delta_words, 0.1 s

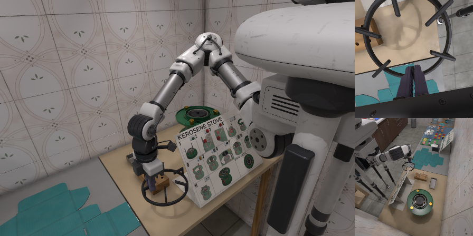R -112 499 489, 0 100 0, 59 0 -80, 5. Base. Camera 671, -2 45 89, 100 5 0

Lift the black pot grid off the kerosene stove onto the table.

R right 1 down 8 near 1 tipaway 0 close 5 B500500500
